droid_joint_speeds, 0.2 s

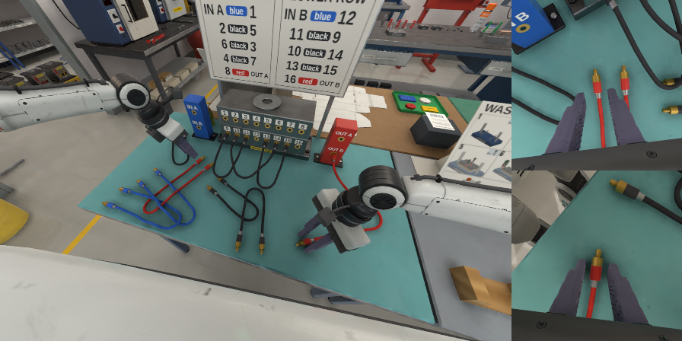R joints 73 48 -95 125 81 -69 -39, 306 -103 865, -12 26 -96, 91 42 0, 33. L joints 94 62 -104 98 88 -63 9, 524 320 924, 24 -13 -96, -46 -89 0, 33. Torso joints 401. Base. Head 10 52. Camera 144 13 1363, 61 11 -79, 17 -98 0

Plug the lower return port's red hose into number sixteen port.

[0.00, 0.00, 0.00, 0.00, 0.00, 0.00, 0.00, 1.00, 0.00, 0.00, 0.00, 0.00, 0.00, 0.00, 0.00, 0.74, 0.000, 0.000, 0.000, 0.00, 0.00, 0.00]
